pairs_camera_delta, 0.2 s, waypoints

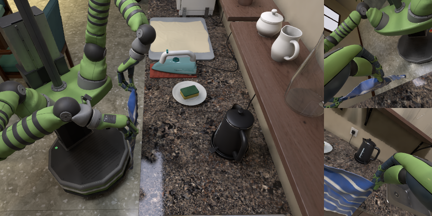R -127 106 877, 26 59 76, 96 -18 -19, 0, tips 14 35 146, 24 45 145, 6 45 144. L -129 -90 1051, 17 82 55, 98 -17 -6, 0, tips 14 -35 146, 24 -48 144, 7 -49 144. Camera 991, 1 -65 -76

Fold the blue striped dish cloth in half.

R: position x=+17 y=+1 z=+2 rotation rx=-0.1 ry=+0.9 rz=-0.8 thumb thumb_x=+2 thumb_y=+15 thumb_z=-2 index index_x=-4 index_y=-12 index_z=-6 middle middle_x=+0 middle_y=-5 middle_z=-2 | L: position x=+18 y=+1 z=+1 rotation rx=-0.1 ry=+1.0 rz=-0.9 thumb thumb_x=+1 thumb_y=-7 thumb_z=+0 index index_x=-2 index_y=+6 index_z=-2 middle middle_x=+0 middle_y=+4 middle_z=-2
